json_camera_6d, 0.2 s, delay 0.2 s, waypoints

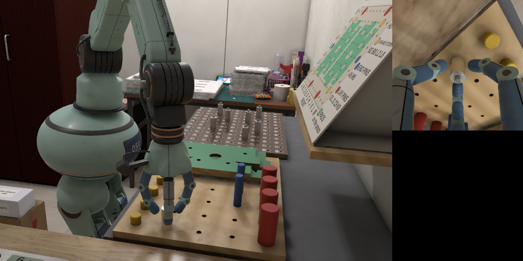R -57 157 694, -3 95 32, -12 -32 94, 36, tips 0 -26 146, 22 13 146, -22 13 146. Base. Camera 1311, 3 -95 -32
{"arm": {"position": [-0.057, 0.157, 0.694], "rotation": [-0.992, 0.010, -0.128, -0.125, -0.324, 0.938], "gripper": 0.036, "thumb": [0.000, -0.026, 0.146], "index": [0.022, 0.013, 0.146], "middle": [-0.022, 0.013, 0.146]}, "base": [0.000, 0.000, 0.000]}

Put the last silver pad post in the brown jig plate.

{"arm": {"position": [-0.057, 0.156, 0.694], "rotation": [-0.992, 0.010, -0.128, -0.125, -0.323, 0.938], "gripper": 0.026, "thumb": [0.000, -0.022, 0.146], "index": [0.018, 0.010, 0.146], "middle": [-0.018, 0.011, 0.146]}, "base": [0.000, 0.000, 0.000]}
